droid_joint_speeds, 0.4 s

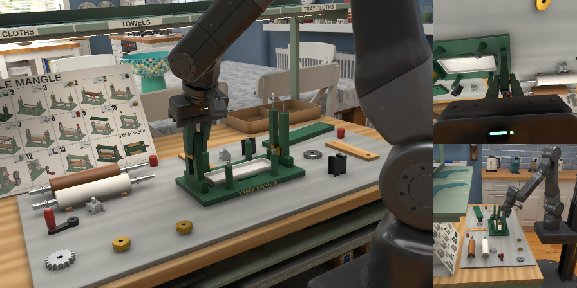R joints -30 23 106 -17 36 43, 496 140 908, 32 0 -95, 0 100 0, 22. Torso joints 376. Base. Camera -240 480 1184, 84 -44 -32, -49 -87 -7

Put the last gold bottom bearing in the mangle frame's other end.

[0.00, 0.04, 0.03, -0.03, -0.07, 0.03, 0.87, 0.000, 0.000, 0.000, 0.000]
